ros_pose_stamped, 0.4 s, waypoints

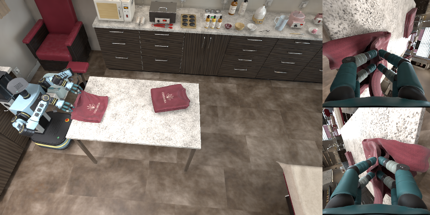R 561 -90 115, 79 2 -62, -62 1 -79, 0, tips 18 -5 131, 19 10 132, -19 7 131, -19 -9 132. L 554 115 115, 79 2 -62, 62 -1 79, 0, tips 19 11 129, 19 -6 127, -19 -8 128, -19 9 129. Base. Camera 1481 -893 1540, -8 55 -83, 99 16 1
right_pose: {position: {x: 0.5612, y: -0.0898, z: 0.1154}, orientation: {x: -0.637, y: 0.635, z: -0.301, w: 0.316}}
right_gripper: {position: 0.0000}
right_thumb: {thumb_x: 0.0180, thumb_y: -0.0051, thumb_z: 0.1313}
right_index: {index_x: 0.0186, index_y: 0.0104, index_z: 0.1315}
right_middle: {middle_x: -0.0186, middle_y: 0.0073, middle_z: 0.1312}
right_ring: {ring_x: -0.0186, ring_y: -0.0088, ring_z: 0.1317}
left_pose: {position: {x: 0.5539, y: 0.1153, z: 0.1147}, orientation: {x: 0.635, y: 0.637, z: 0.317, w: 0.302}}
left_gripper: {position: 0.0002}
left_thumb: {thumb_x: 0.0189, thumb_y: 0.0108, thumb_z: 0.1293}
left_index: {index_x: 0.0186, index_y: -0.0057, index_z: 0.1270}
left_middle: {middle_x: -0.0186, middle_y: -0.0079, middle_z: 0.1281}
left_ring: {ring_x: -0.0186, ring_y: 0.0095, ring_z: 0.1293}
base: {forward: 0.0000, left: 0.0000, turn_left: 0.000}

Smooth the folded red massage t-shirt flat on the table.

right_pose: {position: {x: 0.5333, y: -0.0906, z: 0.0965}, orientation: {x: -0.611, y: 0.609, z: -0.350, w: 0.366}}
right_thumb: {thumb_x: 0.0182, thumb_y: 0.0187, thumb_z: 0.1170}
right_index: {index_x: 0.0186, index_y: -0.0237, index_z: 0.1096}
right_middle: {middle_x: -0.0186, middle_y: -0.0250, middle_z: 0.1092}
right_ring: {ring_x: -0.0186, ring_y: 0.0246, ring_z: 0.1091}
left_pose: {position: {x: 0.5262, y: 0.1154, z: 0.0950}, orientation: {x: 0.607, y: 0.610, z: 0.368, w: 0.351}}
left_gripper: {position: 0.0000}
left_thumb: {thumb_x: 0.0182, thumb_y: -0.0064, thumb_z: 0.1205}
left_index: {index_x: 0.0186, index_y: 0.0158, index_z: 0.1140}
left_middle: {middle_x: -0.0186, middle_y: 0.0159, middle_z: 0.1133}
left_ring: {ring_x: -0.0186, ring_y: -0.0169, ring_z: 0.1135}
